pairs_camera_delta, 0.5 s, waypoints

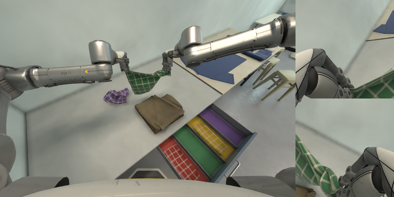R 108 -166 646, -3 66 75, -40 -70 59, 0, tips 17 42 135, 27 54 136, 7 55 136, -12 51 131. L -122 -165 634, 12 47 87, -9 88 -47, 0, tips 17 -44 135, 25 -54 136, 7 -52 135, -11 -51 132. Base. Head 0 52. Camera 1551, 0 -62 -79

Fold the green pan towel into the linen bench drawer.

R: position x=-3 y=-4 z=+2 rotation rx=-5.1 ry=+9.3 rz=+12.1 thumb thumb_x=+2 thumb_y=+20 thumb_z=-8 index index_x=-5 index_y=-13 index_z=-5 middle middle_x=-1 middle_y=-5 middle_z=-4 ring ring_x=+0 ring_y=+1 ring_z=+1 | L: position x=+0 y=+0 z=+0 thumb thumb_x=+2 thumb_y=-19 thumb_z=-7 index index_x=-3 index_y=+12 index_z=-5 middle middle_x=-1 middle_y=+6 middle_z=-3 | base forward=+0 left=+0 turn_left=+0.0
